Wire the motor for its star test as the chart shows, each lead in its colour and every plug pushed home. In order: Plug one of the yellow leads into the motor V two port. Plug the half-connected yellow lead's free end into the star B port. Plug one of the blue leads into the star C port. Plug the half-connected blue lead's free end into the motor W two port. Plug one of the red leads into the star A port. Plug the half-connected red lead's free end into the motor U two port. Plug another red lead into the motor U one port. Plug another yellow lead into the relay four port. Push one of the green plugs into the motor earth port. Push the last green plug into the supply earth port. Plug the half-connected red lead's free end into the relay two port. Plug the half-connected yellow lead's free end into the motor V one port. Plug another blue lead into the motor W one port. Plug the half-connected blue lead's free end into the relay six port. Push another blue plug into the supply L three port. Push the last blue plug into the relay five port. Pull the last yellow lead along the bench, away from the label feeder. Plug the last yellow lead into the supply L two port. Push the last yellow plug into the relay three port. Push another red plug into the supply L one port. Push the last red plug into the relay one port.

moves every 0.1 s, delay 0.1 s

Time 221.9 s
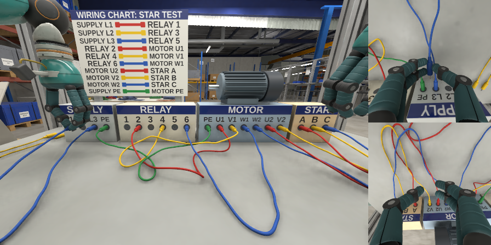C514 R576508310500598522400500500022t500480646i512519647m488519647e630455246 L428519332500600502401500511008t500513645i512488647m488489646e381465271 E500515

L554500511501497500500e534502527
L556501511501498499500
L556502512501498499500
L554502512501497500500
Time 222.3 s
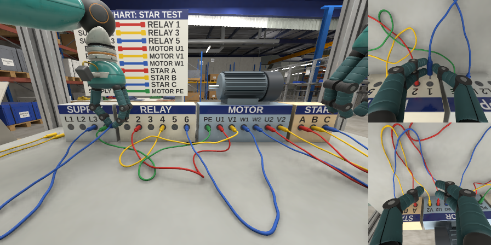C514 R576508310500598522400500500022t500480646i512519647m488519647e630455246 L452519337500600503400500507008t500513645i512488647m488489646e396466283 E500515

L554505511501497500500
L554506511502498500500
L554510511502498500500
L551513510501498500500e548504510
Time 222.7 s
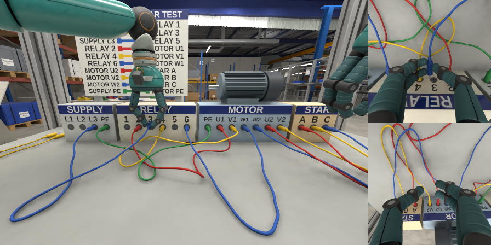C514 R576508310500598522400500500022t500480646i512519647m488519647e630455246 L475521342500600504400500503008t500513645i512488647m488489646e416468292 E500515

L536516507t500492497i500507497m500506498
L520514505501499499500t500490496i500508496m500507497
L508510502
Li500508497m500508497
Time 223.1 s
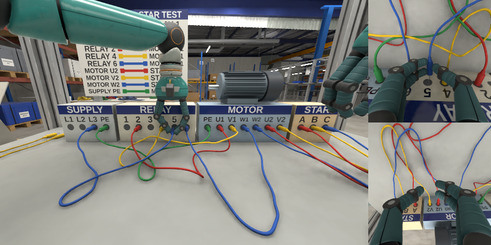C514 R576508310500598522400500500022t500480646i512519647m488519647e630455246 L489528345500600505400500501007t500513645i512488646m488489646e431471295 E500515

hold
hold
Lt500488495i500510496m500509496
L500499502500503500500t500486494i500511496m500510496
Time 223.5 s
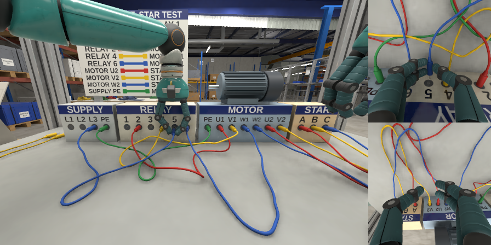C514 R576508310500598522400500500022t500480646i512519647m488519647e630455246 L489528345501600505400501501007t500513645i512488646m488489646e432471295 E500515

L501498504500506500500
L501498505500505500500m500511496
L500499504i500512495
L500500503t500491496i500508497m500507497
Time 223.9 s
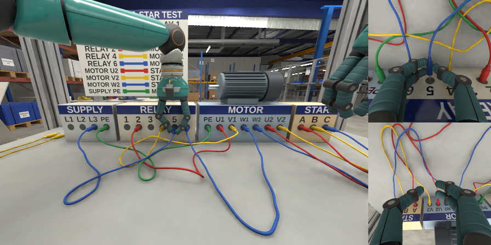C514 R576508310500598522400500500022t500480646i512519647m488519647e630455246 L489527347501600505400501507007t500512645i512488646m488489646e433471295 E500515

L500500503
L500500504
L500500505
L500500506
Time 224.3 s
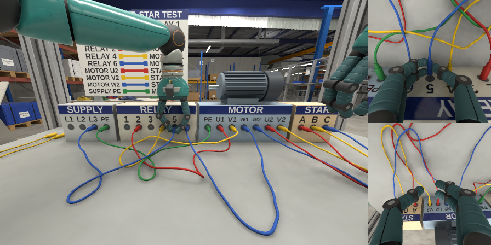C514 R576508310500598522400500500022t500480646i512519647m488519647e630455246 L489527348501600505400501507007t500512645i512488646m488489646e434471295 E500515

L500500506
Lt500489495i500509496m500508496
Lt500487494i500511495m500510496
Lt500486494i500512495
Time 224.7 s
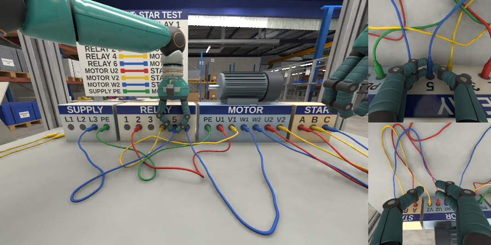C514 R576508310500598522400500500022t500480646i512519647m488519647e630455246 L489527350501600505400501507007t500512645i512488646m488489646e436471295 E500515

Lm500510496
Lt500489496i500509497m500508497
L500500501t500496499i500503499m500503499
L501500499501500500500t500501500i500499500m500499500
L500502497505498500500t500502500i500498500m500498500
L499504495509497500500t500502500i500497500m500497500
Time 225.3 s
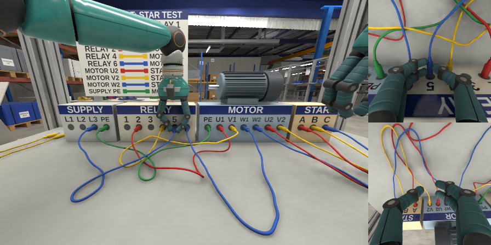C514 R576508310500598522400500500022t500480646i512519647m488519647e630455246 L489527350501600505400500507008t500514646i512488647m488489646e435471295 E500515

L499504496507498500500
Li500499500
hold
hold
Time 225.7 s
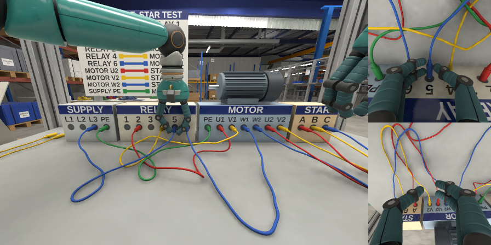C514 R576508310500598522400500500022t500480646i512519647m488519647e630455246 L489528348500599514400500504013t500515646i512485647m488486646e430471295 E500515

L499499500499500500500t500494500i500505500m500504500
L499499500498500500500
Li500505500m500501500
L500500500499500500500t500498499i500501500
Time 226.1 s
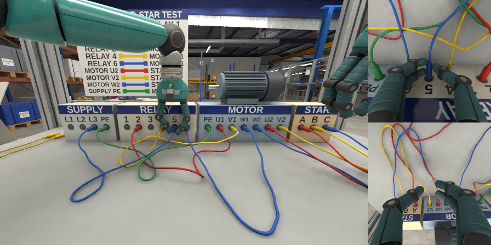C514 R576508310500598522400500500022t500480646i512519647m488519647e630455246 L489528348500599513400500504009t500513646i512488647m488486647e431471295 E500515

L500500500499500500500t500488494i500508496m500509496
L500499500498500500500t500479489i500515493m500517493
L500498501498500500500t500473484i500520490m500522490
L500499503t500474485
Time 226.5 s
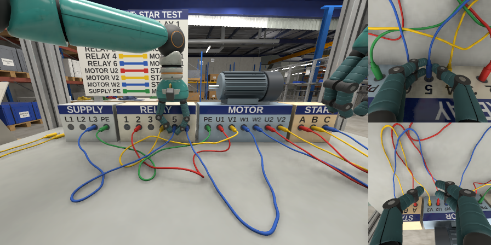C514 R576508310500598522400500500022t500480646i512519647m488519647e630455246 L489528348500599511400500504007t500511645i512489646m488487646e431471295 E500515

L500500505m500520491
L500500507
L500500508
L500500510
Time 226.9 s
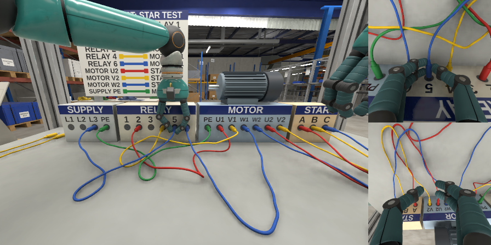C514 R576508310500598522400500500022t500480646i512519647m488519647e630455247 L489528349500600509400500504005t500510645i512489646m488487646e433471295 E500515

L500499510
hold
hold
L500499502
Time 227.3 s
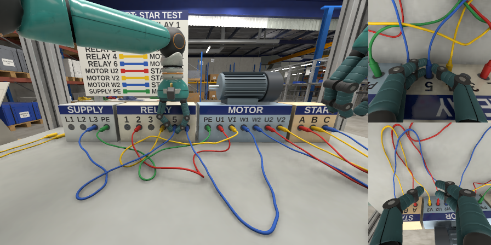C514 R576508310500598522400500500022t500480646i512519647m488519647e630455247 L489528351500600509400500504005t500511645i512489646m488487646e435471295 E500515

L500499499t500476486
L500500498t500483491i500513494m500514494
Lt500497497i500502498m500503498
Lt500507500i500494500m500496500
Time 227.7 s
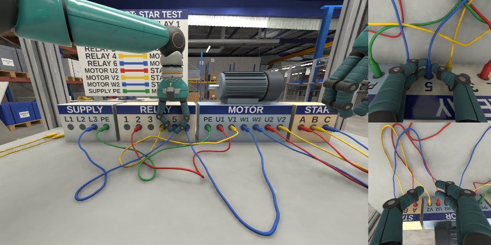C514 R576508310500598522400500500022t500480646i512519647m488519647e630455246 L489528350500600510400500504006t500511645i512489646m488487646e433471295 E500515

Lt500508500i500493500m500495500
Lt500508501i500493501m500495501
Lt500504501i500496501
Lm500499500
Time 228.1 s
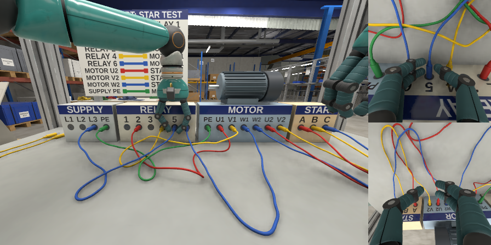C514 R576508310500598522400500500022t500480646i512519647m488519647e630455246 L489528350500600510400500504018t500518645i512483646m488483646e433471295 E500515

L500498500i500501500
L500489499t500499500i500501500
L496480497t500495500i500504500m500504500e495486500
L479481491500501500500t500494498i500504499m500504499
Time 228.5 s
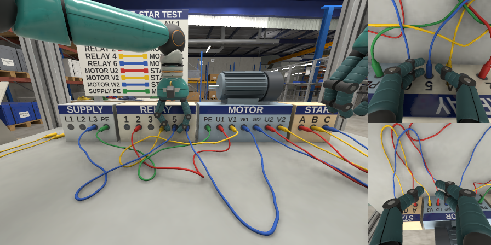C514 R576508310500598522400500500022t500480646i512519647m488519647e630455246 L489526350500600510400500504020t500519646i512482647m488482646e433470295 E500515

L460486484499501500500t500497500i500503500m500503500
L449493480498501500500t500494498i500505499m500504499
L447497479t500488496i500509497m500509497
L447499478498501500500t500499500i500501500m500501500
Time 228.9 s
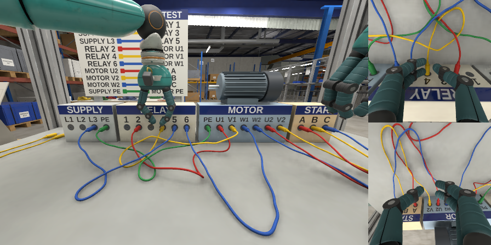C514 R576508310500598522400500500022t500480646i512519647m488519647e630455246 L475520344500600509400500505012t500514645i512486646m488486646e417467292 E500515

L448500479498502500500t500504502i500498501m500498501e451495477
L447501479i500495502
L448501479498501500500
L447502479498501500500
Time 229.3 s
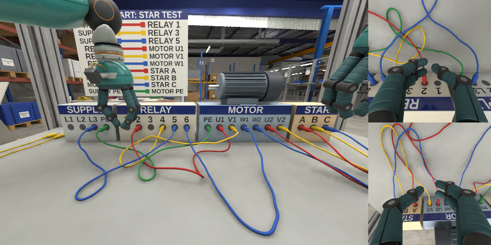C514 R576508310500598522400500500022t500480646i512519647m488519647e630455246 L452520334501600508400500507009t500513645i512487646m488487646e395466282 E500515

L447502479t500501500
L448502479499501500500
L448502480498501500500
L448503479498501501500e473489463
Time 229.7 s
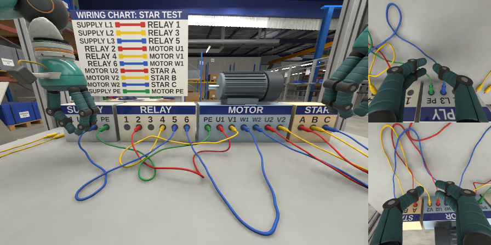C514 R576508310500598522400500500022t500480646i512519647m488519647e630455246 L429521325501600507400500509012t500515646i512486647m488486646e378464267 E500515

L448504479499502501500e476488462
L447504479499502500500e479487461
L447504479
L448504479499501500500
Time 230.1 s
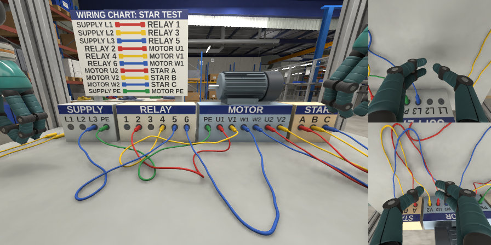C514 R576508310500598522400500500022t500480646i512519647m488519647e630455246 L407522315500600505401500511012t500515646i512486647m488486646e367459250 E500515

L448505479498501500500
L448505479498501500500
L447505479499501501500
L448507479499501501500
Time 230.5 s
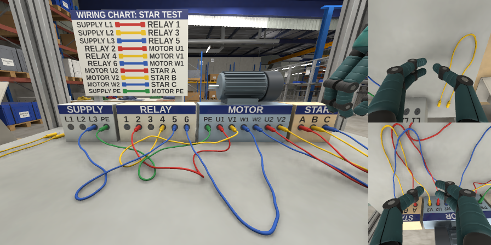C514 R576508310500598522400500500022t500480646i512519647m488519647e630455246 L384524306501600503401501513012t500515646i512486647m488486646e362454235 E500515

L449508479
L460508484499501500500
L473508489
L487505495
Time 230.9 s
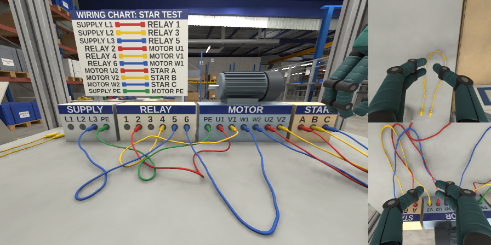C514 R576508310500598522400500500022t500480646i512519647m488519647e630455246 L364527298500600502401500514012t500515646i512486647m488486646e361450226 E500515

hold
L500500500
L500500500
L500501500t500496500i500504500m500504500
L500504498t500494498i500504499m500504499
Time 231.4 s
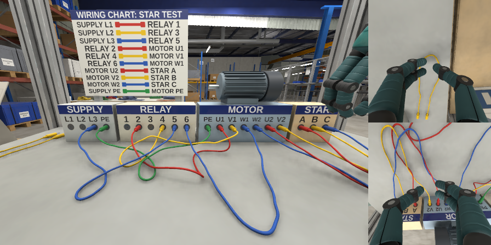C514 R576508310500598522400500500022t500480646i512519647m488519647e630455246 L361528297500600501401500514012t500515646i512486647m488486646e361449225 E500515

L500508496499500500500t500497500i500503500m500503500
L500512496t500494497i500505498m500504498
L501515496t500488495i500510496m500509496
L501516497t500499500i500501500m500501500
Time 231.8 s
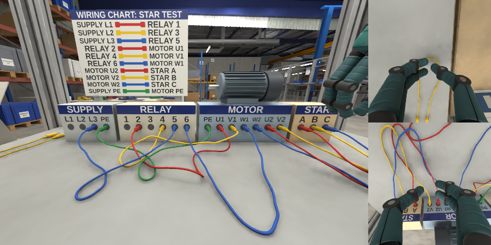C514 R576508310500598522400500500022t500480646i512519647m488519647e630455246 L361531295500600500401500514004t500510645i512490646m488490646e361450225 E500515

L500516498499500501500t500497499i500503499m500503499
L500513498t500507503i500496502m500496502
L500508499500500500500m500497502
L500504500
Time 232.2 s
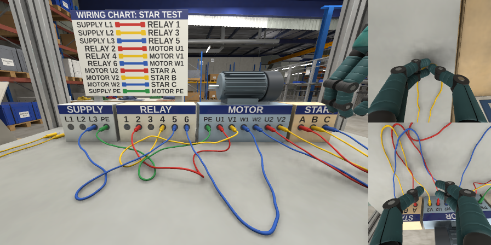C514 R576508310500598522400500500022t500480646i512519647m488519647e630455246 L361538294499600499401500514000t500506643i512494645m488493645e361452226 E500515

Li500498501
hold
Lt500503502
Lm500498501
L500502498t500504502
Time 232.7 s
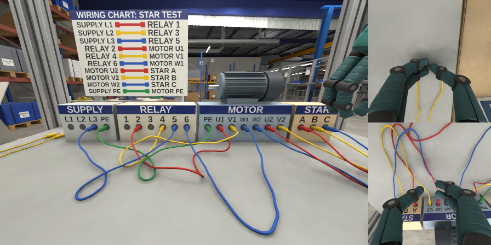C514 R576508310500598522400500500022t500480646i512519647m488519647e630455246 L361539294500600500401500514001t500509644i512490646m488491646e361452226 E500515

L501502495t500504502
L503502488t500504502
L505502480t500504502m500498501
L507503474
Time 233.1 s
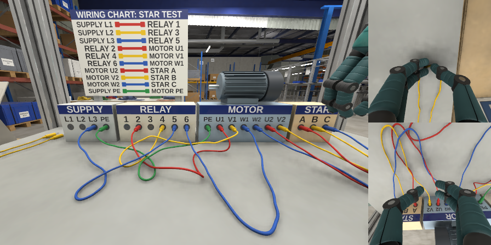C514 R576508310500598522400500500022t500480646i512519647m488519647e630455246 L362538291499600500401499515003t500510645i512490647m488491646e361450224 E500515

L507503472
L507503471t500503501m500497501
L508502472
L508502471t500503501
